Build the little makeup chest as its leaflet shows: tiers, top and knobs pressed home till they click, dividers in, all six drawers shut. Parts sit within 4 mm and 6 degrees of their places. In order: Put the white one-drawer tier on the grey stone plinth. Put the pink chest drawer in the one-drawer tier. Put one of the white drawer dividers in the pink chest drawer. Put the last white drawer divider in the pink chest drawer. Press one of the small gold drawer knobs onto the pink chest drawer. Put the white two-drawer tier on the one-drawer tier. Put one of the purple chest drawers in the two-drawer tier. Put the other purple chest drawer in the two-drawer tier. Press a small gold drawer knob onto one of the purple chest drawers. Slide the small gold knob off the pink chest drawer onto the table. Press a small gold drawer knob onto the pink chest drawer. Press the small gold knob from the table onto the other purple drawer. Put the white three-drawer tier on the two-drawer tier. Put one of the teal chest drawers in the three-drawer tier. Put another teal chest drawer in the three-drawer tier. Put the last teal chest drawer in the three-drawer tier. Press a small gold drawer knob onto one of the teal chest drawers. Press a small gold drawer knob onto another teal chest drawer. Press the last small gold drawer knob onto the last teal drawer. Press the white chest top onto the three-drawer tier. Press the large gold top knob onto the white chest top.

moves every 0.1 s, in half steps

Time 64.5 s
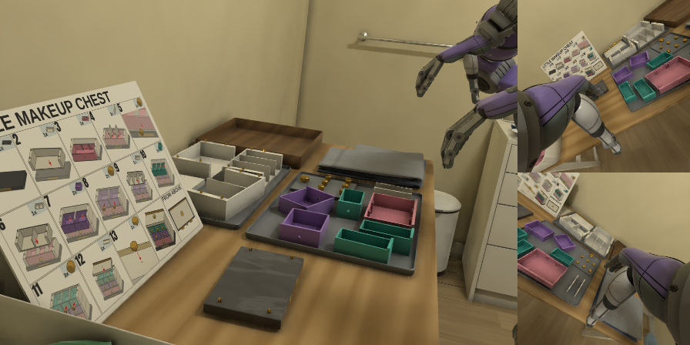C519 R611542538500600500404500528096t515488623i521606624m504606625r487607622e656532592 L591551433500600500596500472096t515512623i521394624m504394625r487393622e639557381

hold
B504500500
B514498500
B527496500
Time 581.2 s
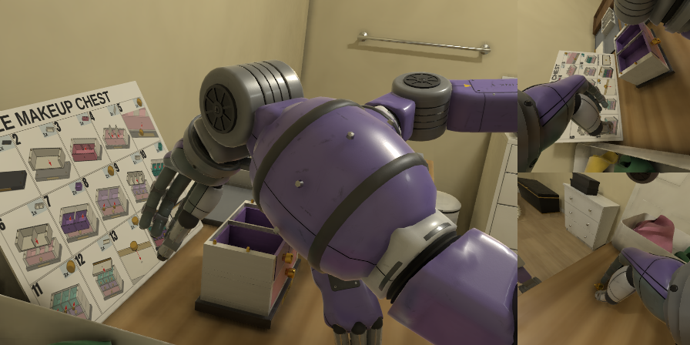C519 R544604384526597502506501400007t515531625i515563626m506544574r490541566e571537462 L481568385459591494515500401030t515476624i521431625m504431625r487430622e554549320

Rt500505500i501494500
Rt500505500i501494500
Rt500503499i500497499
Rt501507497i501493497m500500499r500500499
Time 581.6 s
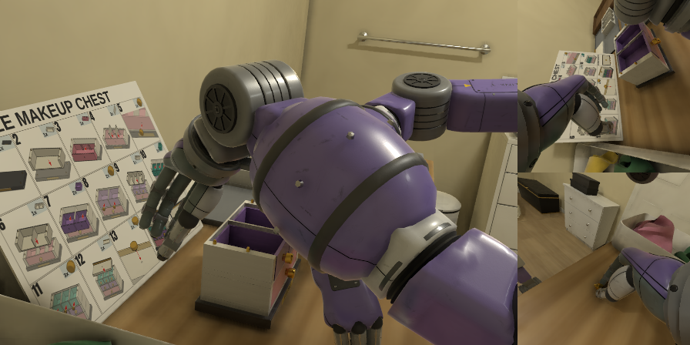C519 R543604384526597502506501400003t515534625i516560626m506544574r490541566e571537462 L481568385459591494515500401030t515476624i521431625m504431625r487430622e554549320

Rt501511496i502489496m500500497r500500497
hold
Ri501490497m500500497r500500497
Rm500500497r500500497
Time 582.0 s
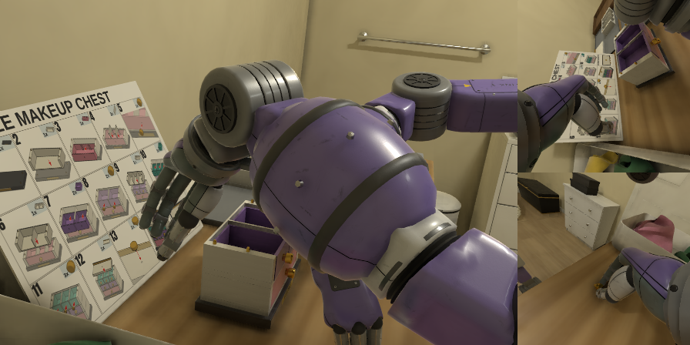C519 R544604384526597502506501400001t515535624i517559626m506544571r490541563e571537462 L481568385459591494515500401030t515476624i521431625m504431625r487430622e554549320

Rm500500497
Rm500500497r500500497
hold
Rm500500497r500501497
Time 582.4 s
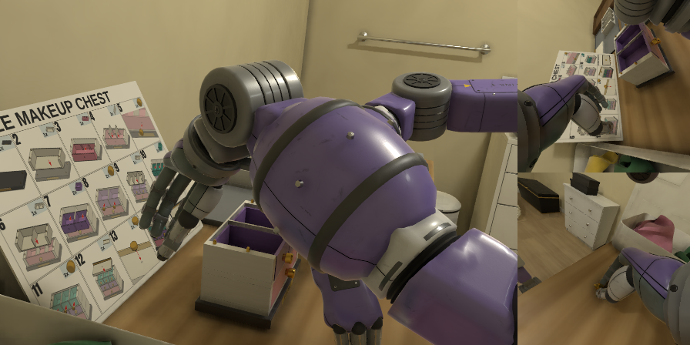C519 R544604384526597502506501400002t515535624i516559626m507544567r490541559e571537462 L481568385459591494515500401030t515476624i521431625m504431625r487430622e554549320

hold
hold
Rm500500497r500501498
hold
hold
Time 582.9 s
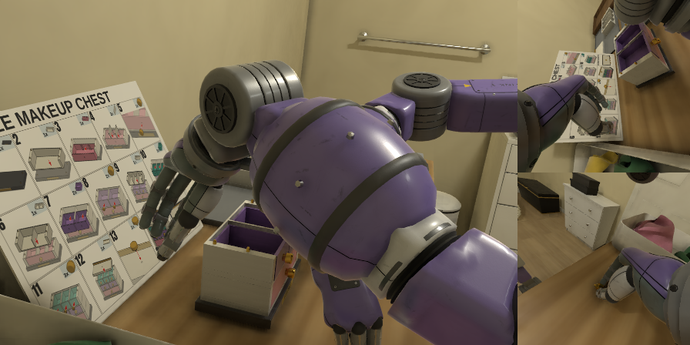C519 R544604384526597502506501400002t515535624i516559626m507544563r490542556e571537462 L481568385459591494515500401030t515476624i521431625m504431625r487430622e554549320

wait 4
R500498500t501512496i502488496m500501500r499501500
R500494500t501513496
R500490500i502487496
R500486500i502487495
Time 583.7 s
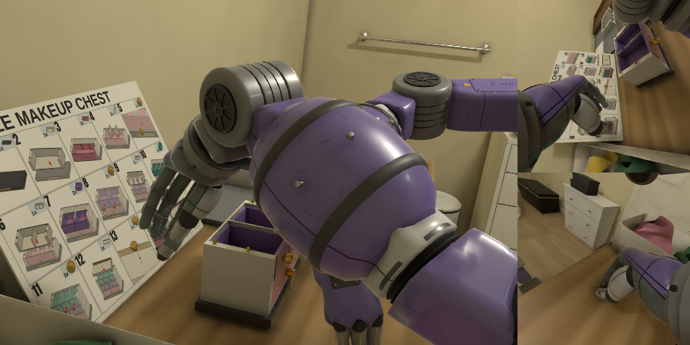C519 R544603384525597502506501400002t515535624i516559626m507545563r489543556e571536462 L481568385459591494515500401030t515476624i521431625m504431625r487430622e554549320

R500478502
R501472502
R502466500e499476504
R500466498
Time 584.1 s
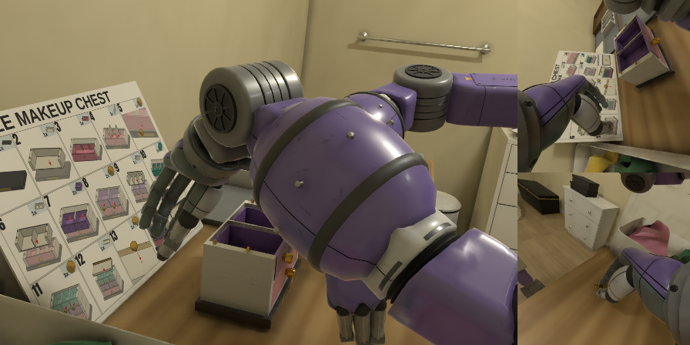C519 R544598384525597502506501400002t515535624i516558625m507545563r489543556e571533463 L481568385459591494515500401030t515476624i521431625m504431625r487430622e554549320

R500474498
R499482498
R499490498
hold
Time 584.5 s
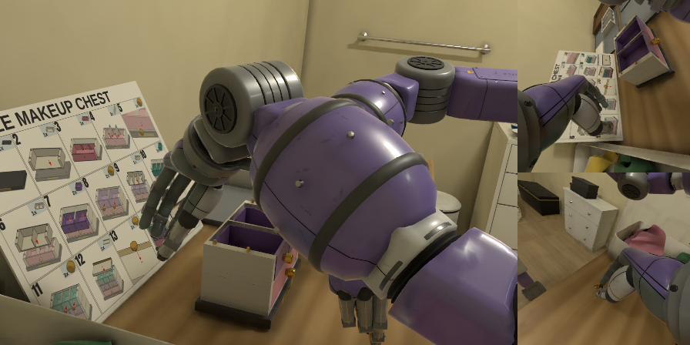C519 R543593384525597502506501400002t515535624i516558625m507545563r489543556e571530463 L481568385459591494515500401030t515476624i521431625m504431625r487430622e554549319

hold
hold
hold
R501498504501506494500
R504496507503514488500
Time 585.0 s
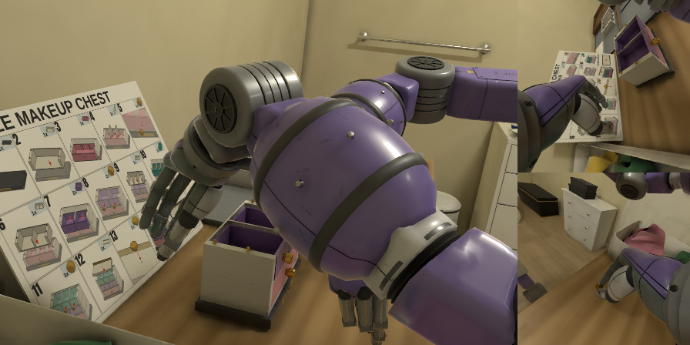C519 R544592384528596502503501400002t515535624i516558625m507545563r489543556e571530464 L481568385459591494515500401030t515476624i521431625m504431625r487430622e554549320

R506494510506522483500
R508492510508526481500e502484511
R509492512509528479500
R509492514507528477500
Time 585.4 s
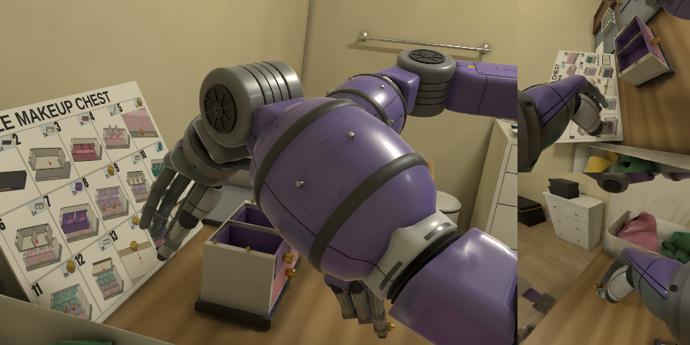C519 R546590386542591500484508402002t515535624i516558625m507545563r489543556e571528466 L481568385459591494515500401030t515476624i521431625m504431625r487430622e554549320

R509492514507530477500e505502522
R507492512507530479500
R507494512507528479500
R507494514509528479500
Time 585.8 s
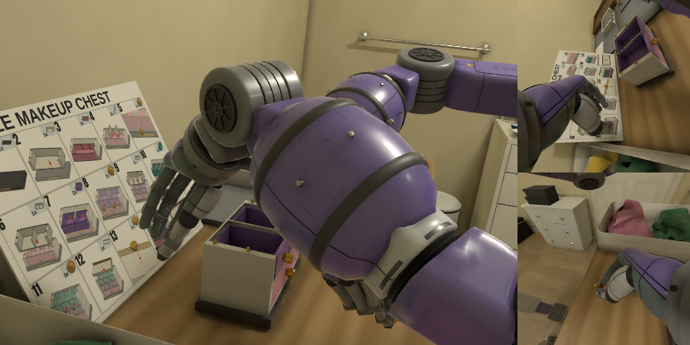C519 R549589389555583494465517408002t515535624i516558625m507545563r489543556e572527471 L481568385459591494515500401030t515476624i521431625m504431625r487430622e554549319

R505492513509530479500
R505492513507530479500e509502525
R503494515507530479500
R505496515507530479500
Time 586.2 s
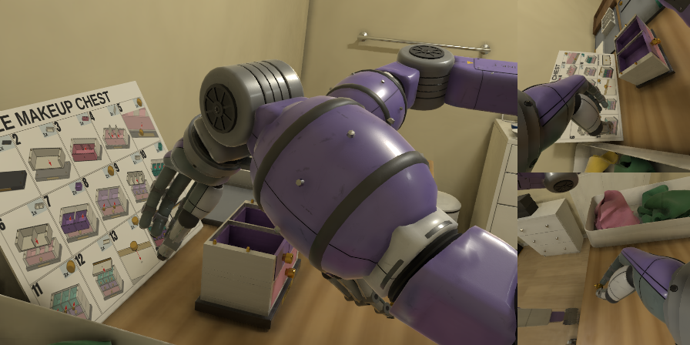C519 R550587391564575486451527417002t515535624i516558625m507545563r489543556e574527475 L481568385459591494515500401030t515476624i521431625m504431625r487430622e554549319

R503496515508530481500
R503494513508530481500e509494523
R501494515506530481500
R501496515506530481500
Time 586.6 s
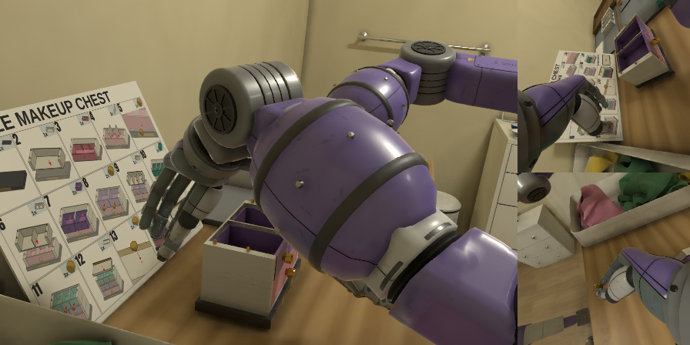C519 R551585394571565473437540434002t515535624i516558625m507545563r489543556e576525480 L481568385459591494515500401030t515476624i521431625m504431625r487430622e554549319

R498496516506532481500
R500498516506532481500
R498496516506532483500
R496496516506530483500
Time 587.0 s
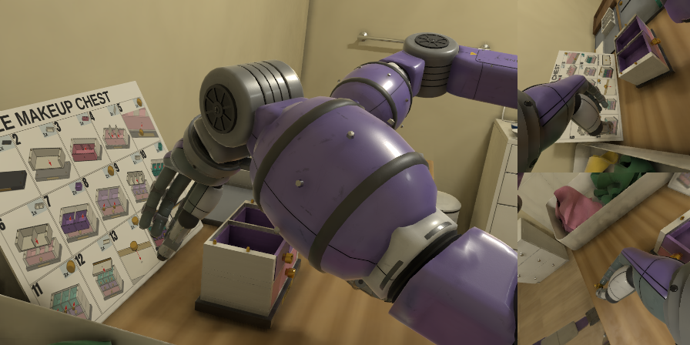C519 R551585397571558461430551450002t515535624i516558625m507545563r489543556e578522484 L481568385459591494515500401030t515476624i521431625m504431625r487430622e554549319

R496496518506532483500
R496498518506532483500
R495498519504532482500
R495500519504532482500
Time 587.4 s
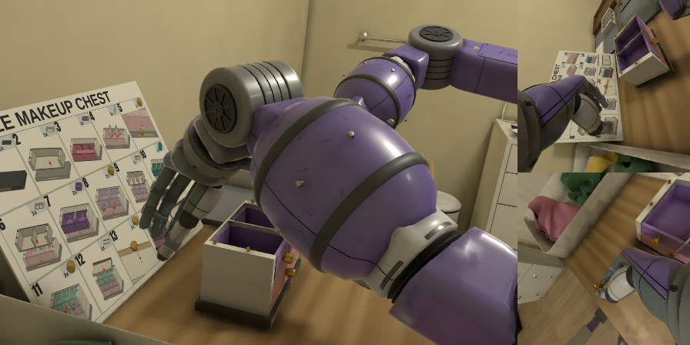C519 R549584401566550444428563471002t515535624i516558625m507545563r489543556e581519488 L481568385459591494515500401030t515476624i521431625m504431625r487430622e554549319

R495500519504532482500
R494498519506532483500
R494498519506532485500e514490520
R494498519504534484500
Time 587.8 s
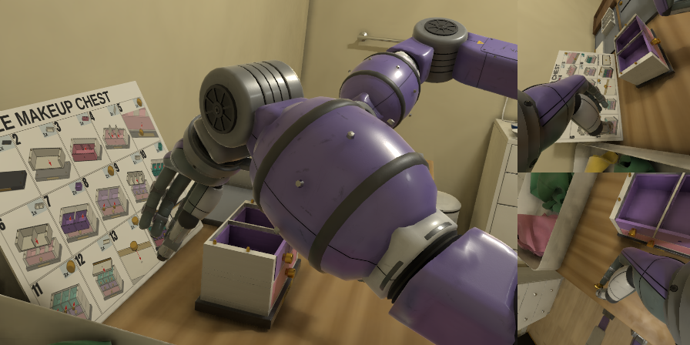C519 R548583404557544431432573491002t515535624i516558625m507545563r489543556e584516492 L481568385459591494515500401030t515476624i521431625m504431625r487430622e554549319

R494500519502534484500
R492500519503530486500
R493500511502518490500
R497500503
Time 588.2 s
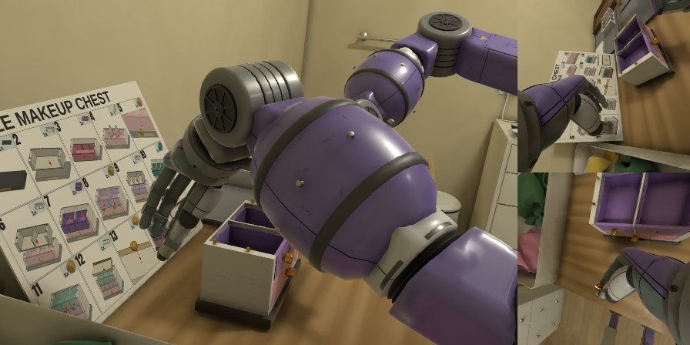C519 R546583407547541422438578503002t515535624i516558625m507545563r489543556e586513495 L481568385459591494515500401030t515476624i521431625m504431625r487430622e554549319

hold
hold
R498500510501514494500
R494500517503528488500e513496515 L501500502
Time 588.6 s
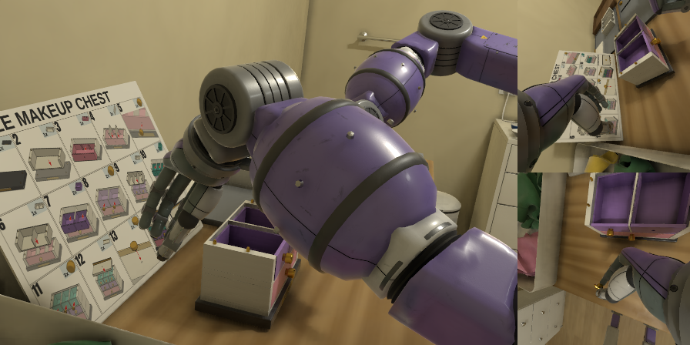C519 R545583408543540419441580508002t515535624i516558625m507545563r489543556e586513495 L481568385459591494515500401030t515476624i521431625m504431625r487430622e554549319

R493500521501534486500 L509500516500504498500
R493500523501534486500 L518498531501510496500
R491500522501534486500 L528496548499514496500
R491502521501534486500e512488511 L536498560499518494500e488496526
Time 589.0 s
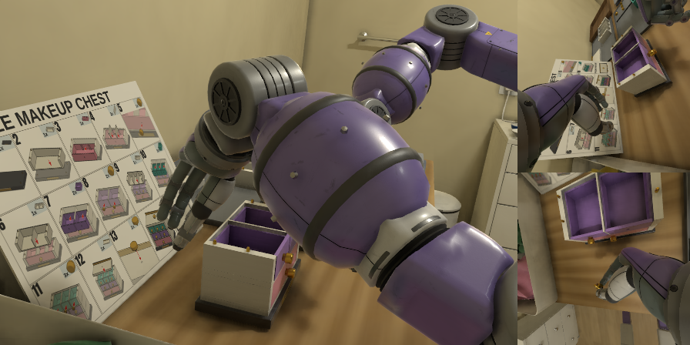C519 R543583412525537410454586522002t515535624i516558625m507545563r489543556e590510498 L486568393461592497507499400030t515476624i521431625m504431625r487430622e552550322

R493502523501534486500 L536500566500520492500
R492502525501534488500e514488511 L536500566500520492500
R495502523499534487500 L536502566500518492500
R495502523499536487500e514490511 L536500566500518492500
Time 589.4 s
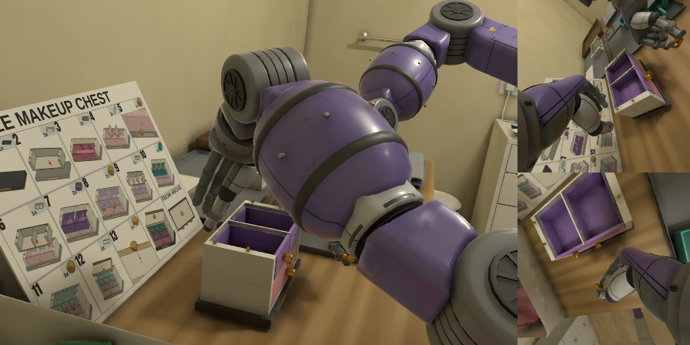C519 R541583417505535406469590532002t515535624i516558625m507545563r489543556e592508500 L494568407466594502493499400030t515476624i521431625m504431625r487430622e549550330

R493502523499536487500 L533504563499518494500
R491502522499534487500e511492507 L532508559499518494500
R493502523499534487500e512494509 L533512555500516492500
R494502525498534489500e514490509 L529512552499516494500
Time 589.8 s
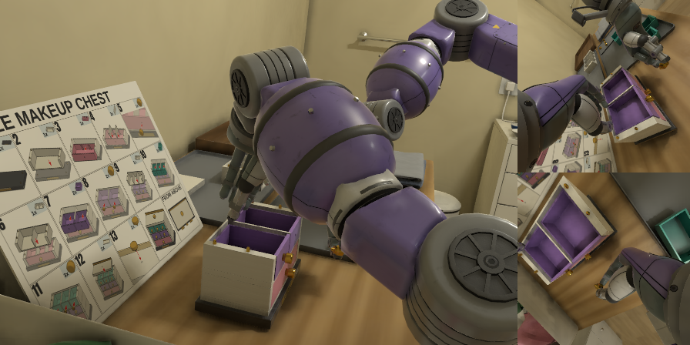C519 R538584422484534407486592536002t515535624i516558625m507545563r489543556e595506502 L501570419472596505480499402030t515476624i521431625m504431625r487430622e547551338

R494500525498536491500e513484505 L526512547501514496500
R494502527496536489500 L523518542501512496500
R494500525496536489500e510484502 L516518530501510496500
R495502523496534491500e508488502 L510520521499506496500
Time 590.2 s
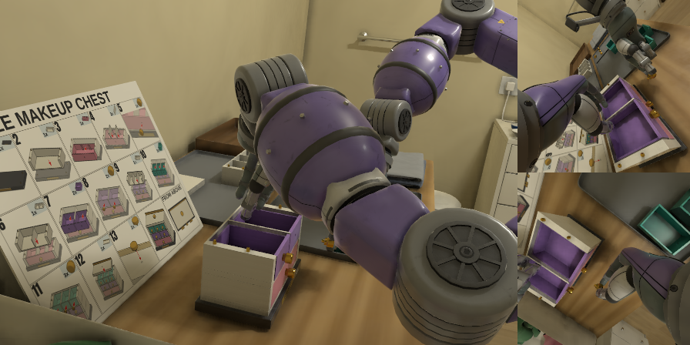C519 R536584428462534414503593536002t515535624i516558625m507545563r489543556e598503503 L505573427475596508472500404030t515476624i521431625m504431625r487430622e546552345

R491506521497530493500e504494501 L506524512
R488506518497526493500 L503528507500502500500
R485504513497518493500e493484486 L501528502
R484504509499512496500 L500528500
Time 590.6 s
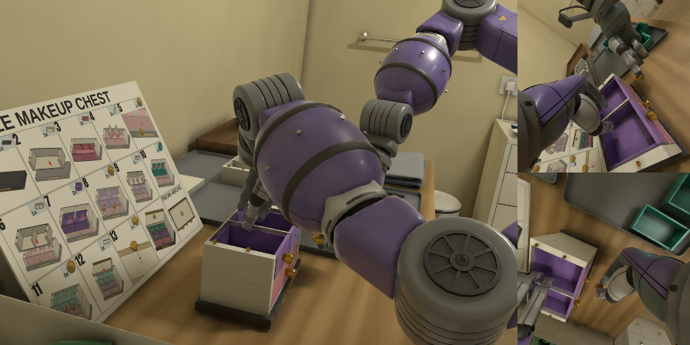C519 R533585432450534420513594532002t515535624i516558625m507545563r489543556e598501502 L506579429475597508471500404030t515476624i521431625m504431625r487430622e547555346

R481504504 L500526498
R481504502 L500528498
R485504503 L498520500
R489502502 L498516501
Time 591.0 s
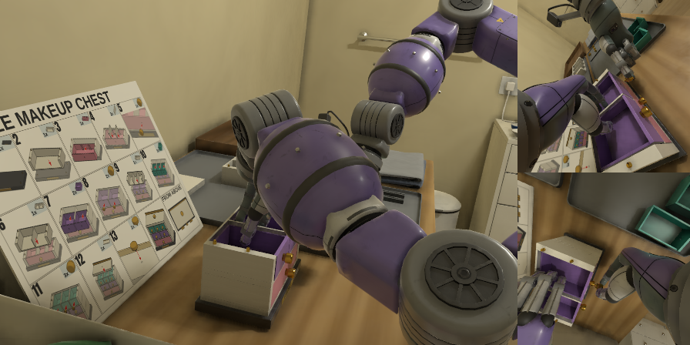C519 R530586432449535421514594532002t515535624i516558625m507545563r489543556e596502501 L506584428475597508471500404030t515476624i521431625m504431625r487430622e548557345

R494502501
L500502500
hold
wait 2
R500498502
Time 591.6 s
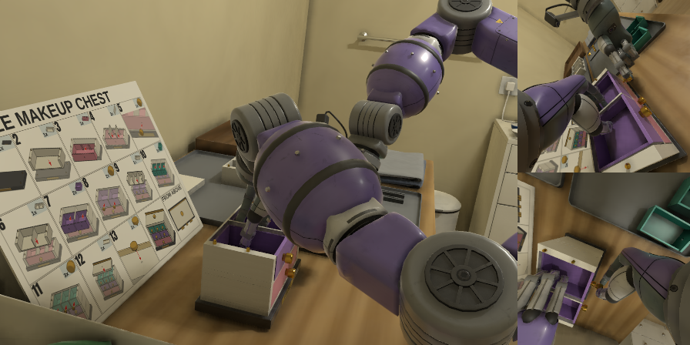C519 R529586432449535421514594532002t515535624i516558625m507545563r489543556e596503501 L506585429475597508471500404030t515476624i521431625m504431625r487430622e548558345

R499498504
R497498503
R495498503
R495498503
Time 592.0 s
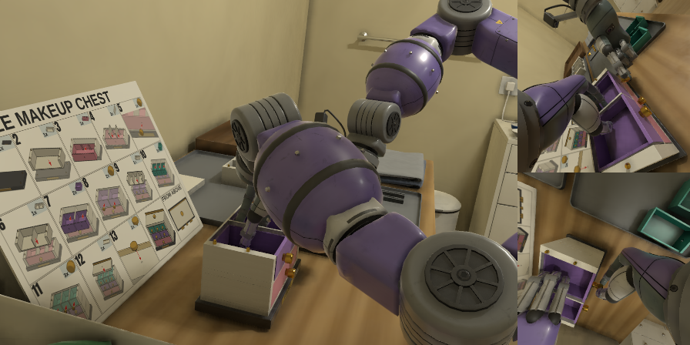C519 R529586433449535421513594532002t515535624i516558625m507545563r489543556e596503502 L506585429475597508471500404030t515476624i521431625m504431625r487430622e548558345

R497500503
hold
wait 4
R498500501
hold
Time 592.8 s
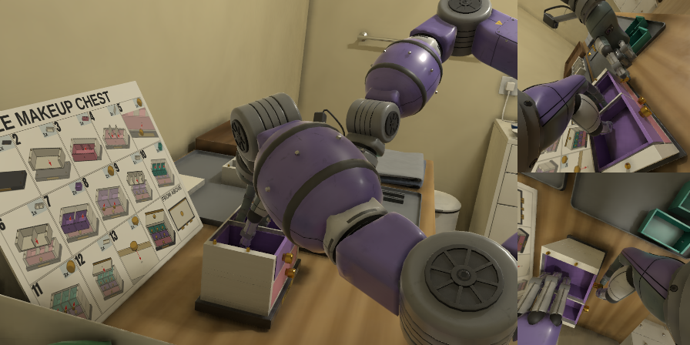C519 R528586434449535421513594532002t515535624i516558625m507545563r489543556e596504502 L506585429475597508471500404030t515476624i521431625m504431625r487430622e548558345

hold
R498500501
hold
hold
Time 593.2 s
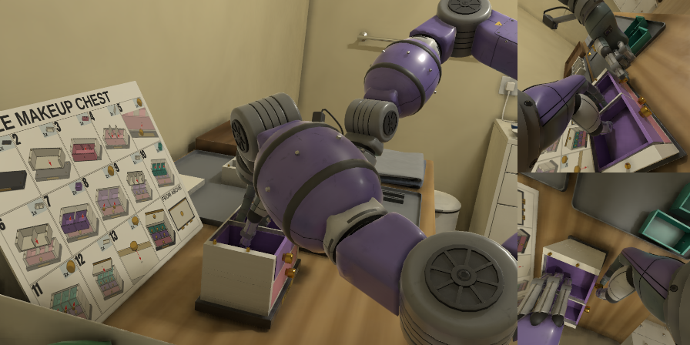C519 R528586434449535421513594532002t515535624i516558625m507545563r489543556e596504503 L506585429475597508471500404030t515476624i521431625m504431625r487430622e548558345

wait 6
R500502498
R499502498
hold
hold
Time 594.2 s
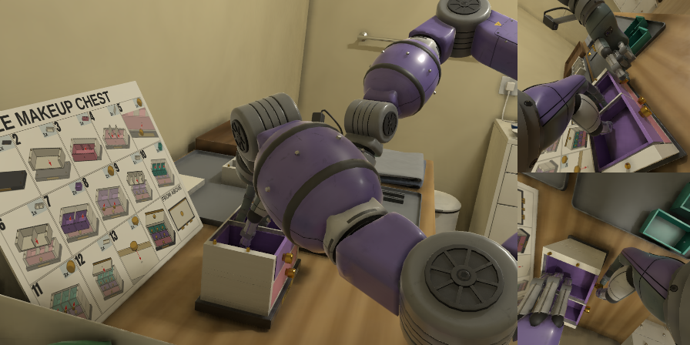C519 R528586434449535421514594532002t515535624i516558625m507545563r489543556e596504502 L506585429475597508471500404030t515476624i521431625m504431625r487430622e548558345

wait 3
Rt502514496i502488496
hold
hold
R500502500
hold
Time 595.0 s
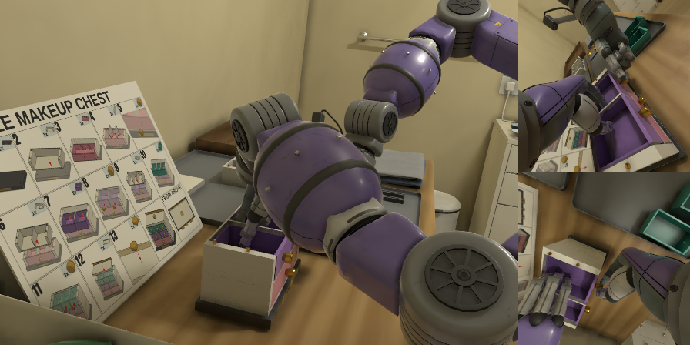C519 R528586434449534421513594532001t515535624i516559625m507545563r489543556e596504502 L506585429475597508471500404030t515476624i521431625m504431625r487430622e548558345

R498500501
hold
R498500501
R496500499
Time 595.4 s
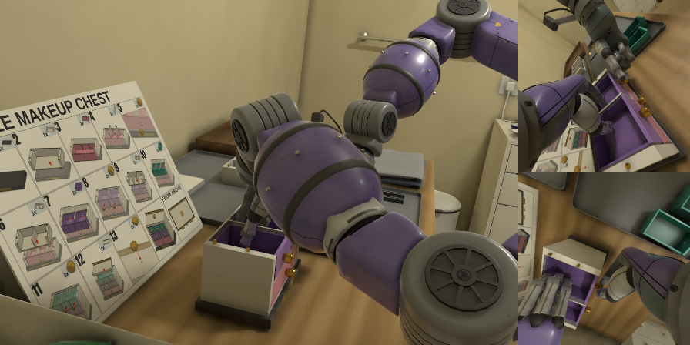C519 R527586434449535421514594532001t515535624i516559625m507545563r489543556e596505502 L506585429475597508471500404030t515476624i521431625m504431625r487430622e548558345

R496500501
hold
hold
hold
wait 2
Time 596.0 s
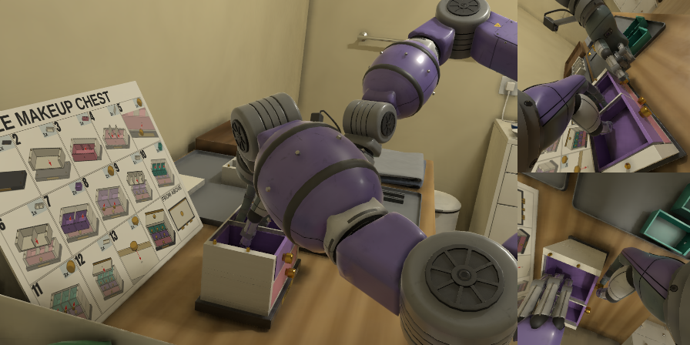C519 R527586434449535421514594532001t514536624i516559625m507545563r489543556e596505502 L506585429475597508471500404030t515476624i521431625m504431625r487430622e548558345

hold
R498498501
hold
R498498500
R500498500
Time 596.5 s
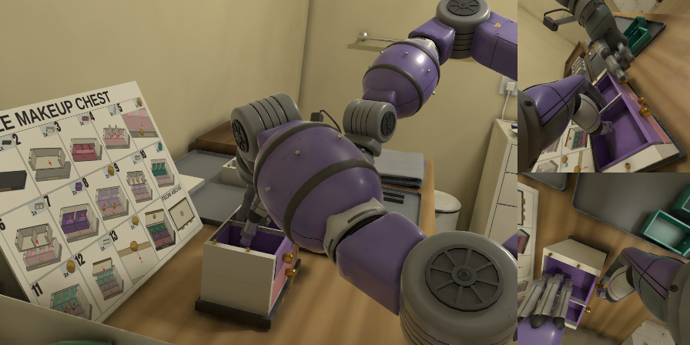C519 R527586434449535421514594532001t515536624i516559625m507545563r489543556e596505503 L506585429475597508471500404030t515476624i521431625m504431625r487430622e548558345

hold
hold
R500498502
hold
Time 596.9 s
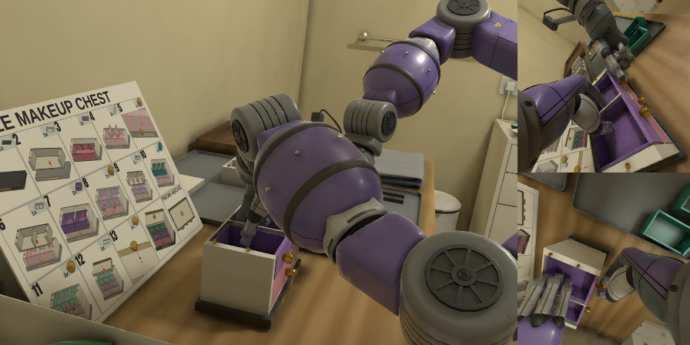C519 R527586434449535421514594532001t515536624i516559625m507545563r489543556e596505503 L506585429475597508471500404030t515476624i521431625m504431625r487430622e548558345

hold
hold
hold
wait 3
R498500500
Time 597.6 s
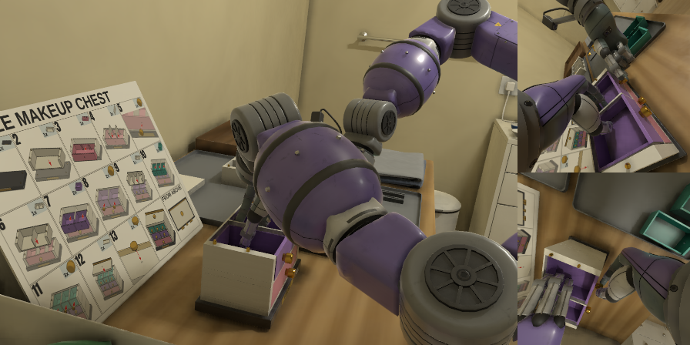C519 R527586434449535421513594532001t515535624i516559625m507545563r489543556e596505503 L506585429475597508471500404030t515476624i521431625m504431625r487430622e548558345

hold
R498500500
R498500501
R498500501
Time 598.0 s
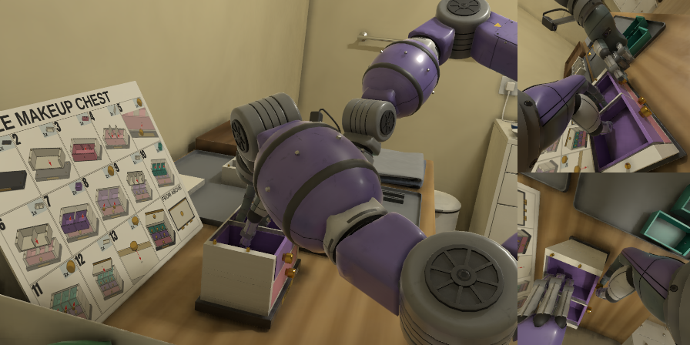C519 R527586434449535421514594532001t515535624i516559625m507545563r489543556e596505503 L506585429475597508471500404030t515476624i521431625m504431625r487430622e548558345

hold
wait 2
L500504500
L500508500
L500508500
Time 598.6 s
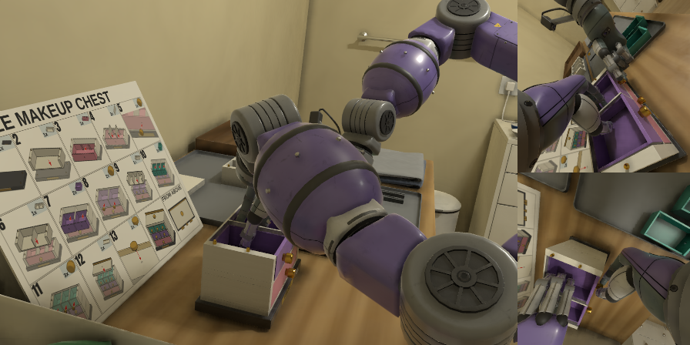C519 R527586434449535421513594532001t515535624i516559625m507545563r489543556e596505503 L506585429475597508471500404030t515476624i521431625m504431625r487430622e548558345

L500508500
L500508500
L500508500
R498500500 L500510500
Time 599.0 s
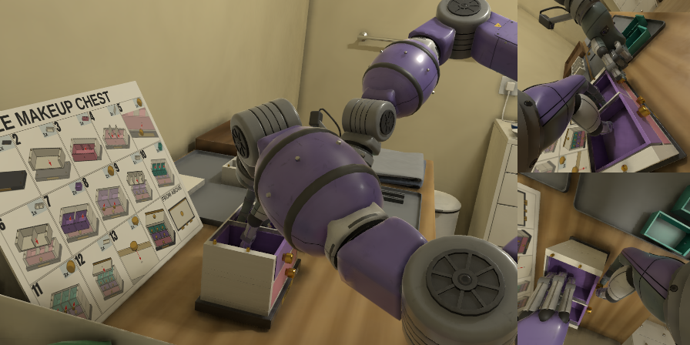C519 R527586434449535421513594532001t515535624i516559625m507545563r489543556e596505503 L506586429475597508471501404030t515476624i521432625m504431625r487430622e548558345

L498512500i500499501
L498516500i500498501
L499518498
L497520497i500496501
L497522497
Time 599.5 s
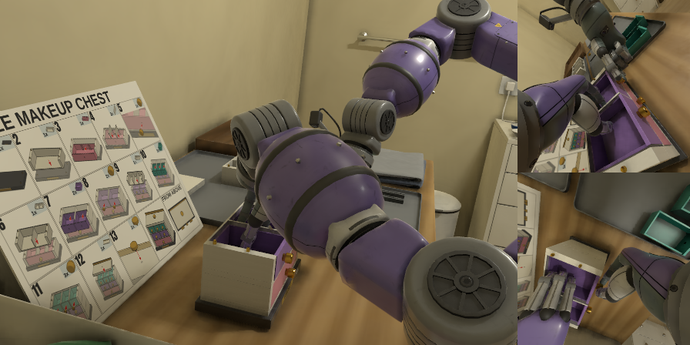C519 R527585434449534421513594532001t515535624i516559625m507545563r489543556e596505503 L506586429475596509471501404029t515476624i520433625m504431625r487430622e549559345

hold
Li501495502
Lt500500501
Li501494502
hold
Li501493502
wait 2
R496502501t502516494i503484494 Lt501500500i502492502
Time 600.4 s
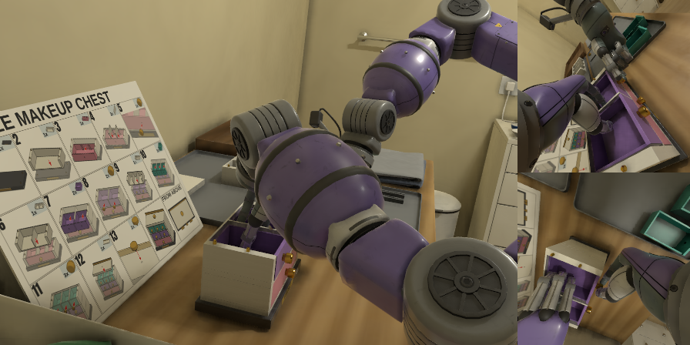C519 R527585434449535421513594532001t515536624i516559625m507545563r489543556e596505503 L506586429475596509471502404029t515475625i521433625m504431625r487430622e549559345

Ri503483494
R493502503t502517494
R491500502 Li501491501
R491500502
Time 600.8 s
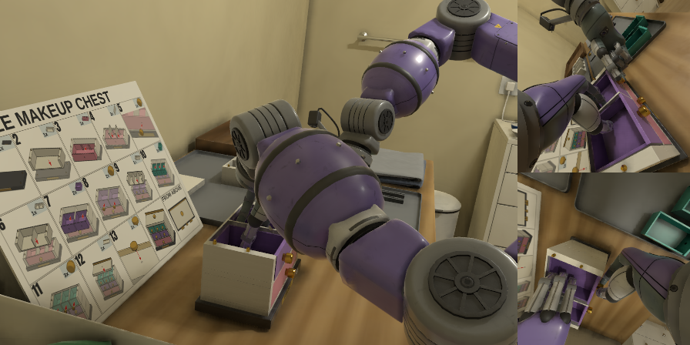C519 R526585434449535421514594532001t515536624i516559626m507545563r489543556e596506503 L506586429475596510471502404029t515475625i521432625m504431625r487430622e549559345

R491502502 Lt500501499
R491502502 Li501491502
hold
Li501491502
hold
Rt504519493i504479492 Li501490502
R491502502t505524490i505474488
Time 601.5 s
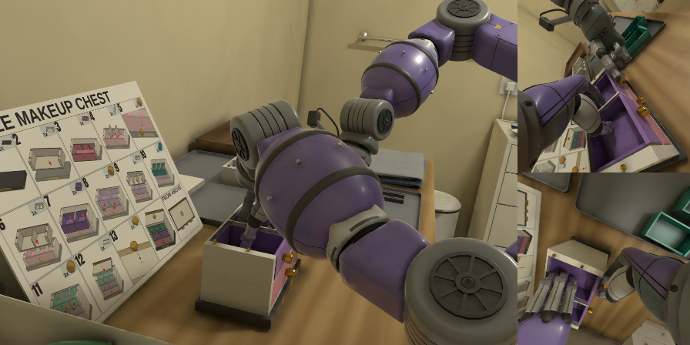C519 R526585434450535421514594532001t514536624i517559626m507545563r489543556e596506503 L506586429475596509471502404030t515476624i521432625m504431625r487430622e549559345

R489502502t505525489
R487502503t505526489i504473487
Li501490502
Li501489502
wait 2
R487502503
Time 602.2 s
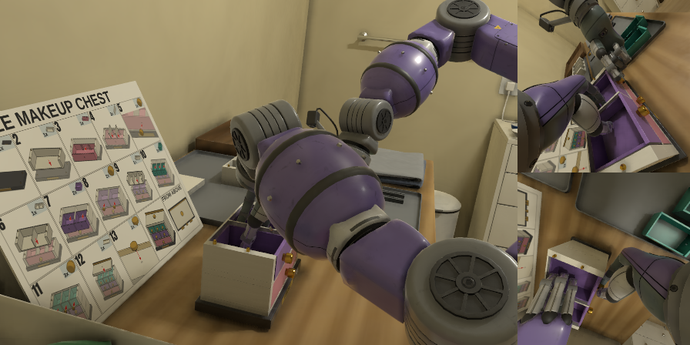C519 R526586435450535421514594532001t514536624i516558625m507545563r489543556e596507503 L506586429475596509471502404030t515476624i521431625m504431625r487430622e549559345

R485502503
R483500504t507527489i505474488 Li502489502
hold
R483502504500502502500
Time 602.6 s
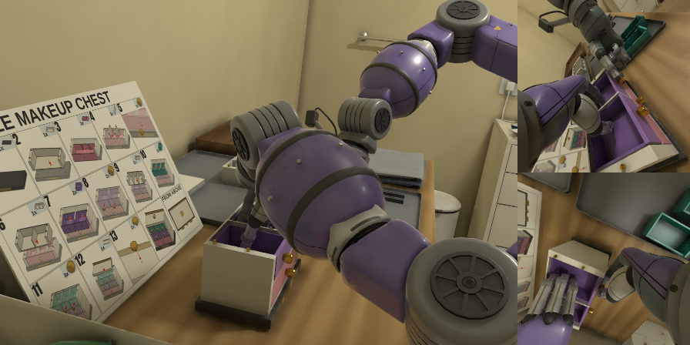C519 R525586435450535421514594532001t512536624i516558625m507545563r489543556e596507503 L506586428475596509471502404030t515476624i521431625m504431625r487430622e549559345

Li502488502
hold
Rt509527489
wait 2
R483502504t510527489
R481502504
R478502505t506527489
Lt500500501
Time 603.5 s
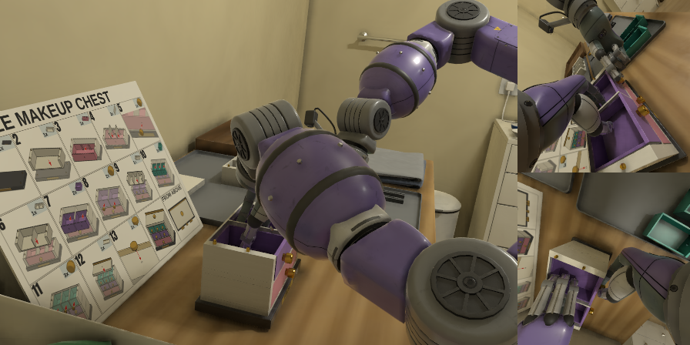C519 R525586435450535421514594532001t511536624i516558625m507545563r489543556e596508503 L506586428475596509471502404030t515476624i521431625m504431625r487430622e549559345

hold
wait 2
Li502488502
R481502504
R479504503
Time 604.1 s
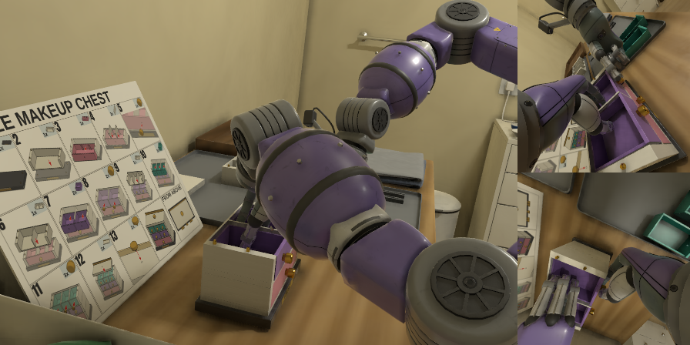C519 R525586435450535421514594532001t509536624i516558625m507545563r489543556e596508503 L506586428475596509471502404030t515476625i521431626m504431625r487430622e549559345

hold
R478502505
hold
hold
R481502504
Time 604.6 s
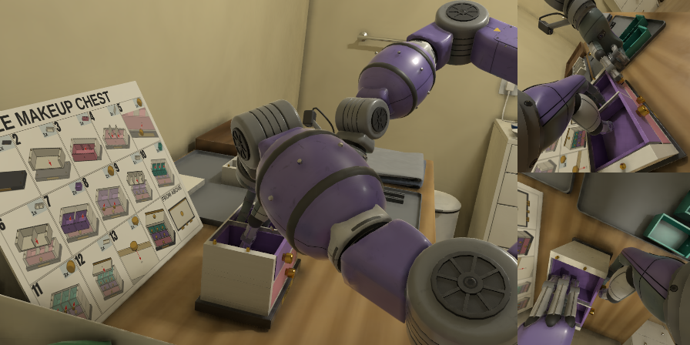C519 R525586435450535421514594532001t509536624i516558625m507545563r489543556e596508504 L506586428475596509471502404030t515476625i521431626m504431625r487430622e549559345

hold
R483502502
R485502503
R485502501
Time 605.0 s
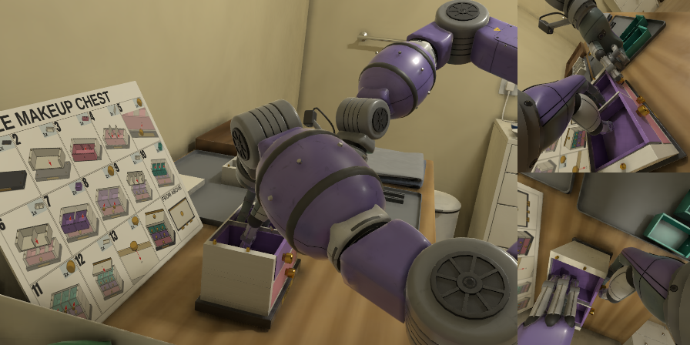C519 R525585435450535421514594532001t509536624i516558625m507545563r489543556e596508504 L506586428475596509471502404030t515476625i521431626m504431625r487430622e549559345

R487502501 Li502487501
R489502502
R492502500
R492502500
